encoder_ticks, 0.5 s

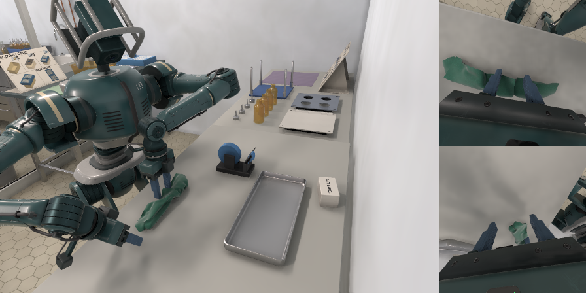R joints 68 69 -71 104 115 -80 -75, 403 -251 915, -15 55 -82, -97 -26 0, 70. L joints 99 4 -100 106 -83 79 -65, 325 -62 911, 0 0 -100, -26 96 0, 46. Torso joints 353. Base. Camera 933 -485 1440, -57 67 -48, 77 63 -5
2822,2835,1244,3227,3360,1135,1196,70,3180,2095,910,3250,1100,2941,1312,46,353,0,0,2048

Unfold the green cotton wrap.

2822,2835,1244,3227,3360,1135,1196,70,3179,2093,910,3248,1100,2942,1312,31,353,0,0,2048
